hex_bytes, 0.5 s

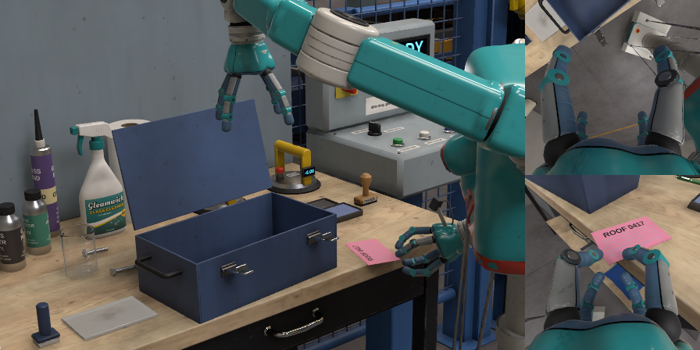R 277 746 1710, -91 40 13, 38 64 67, 39, tips 0 -26 123, 27 0 123, 0 27 123, -27 0 123. L -27 362 1444, 5 100 -5, 59 1 81, 126, tips 0 73 123, 73 0 123, 0 -73 123, -73 0 123. Camera 1650, -1 31 95, 100 3 0

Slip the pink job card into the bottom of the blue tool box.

8317C48CB822825803C538008017FE7F1800800800802800804800801800800800800800800000800800800800800800800800800800800800
